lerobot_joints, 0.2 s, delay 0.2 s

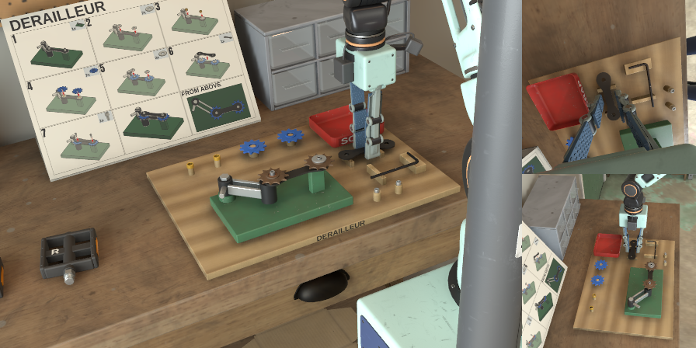R joints 9 33 -3 103 3 43 77, 515 -92 921, 0 0 -100, -100 0 0, 28. Torso joints 375. Base. Camera -425 452 1555, 79 -29 -53, -40 -91 -9
{"j1.pos": 8.6, "j2.pos": 33.5, "j3.pos": -2.9, "j4.pos": 103.0, "j5.pos": 2.6, "j6.pos": 43.5, "j7.pos": 77.0, "grip.pos": 20, "t1.pos": 374.8, "forward.pos": 0.0, "left.pos": 0.0, "turn_left.pos": 0.0}

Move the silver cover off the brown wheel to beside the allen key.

{"j1.pos": 8.4, "j2.pos": 32.1, "j3.pos": -3.1, "j4.pos": 102.9, "j5.pos": 2.5, "j6.pos": 44.9, "j7.pos": 77.2, "grip.pos": 20, "t1.pos": 374.9, "forward.pos": 0.0, "left.pos": -0.1, "turn_left.pos": 0.0}
